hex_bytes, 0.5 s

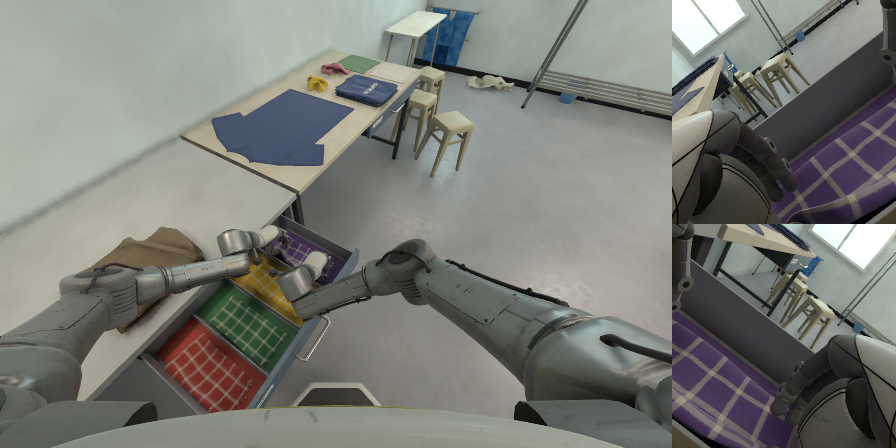R -71 823 439, 5 98 18, 44 -19 88, 26, tips 15 30 134, 24 72 135, 6 72 135, -11 72 131. L -213 824 533, 14 98 13, -59 19 -78, 26, tips 15 -29 134, 25 -72 136, 7 -72 135, -11 -73 132. Base. Head 0 52. Camera 1552, 0 79 62, 100 0 0

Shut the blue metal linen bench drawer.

7FE7C970683D7F6801BEE8008008008008008008008008008008008008118327147AF8037F8BEE800800800800800800800800800800800800800800800800800
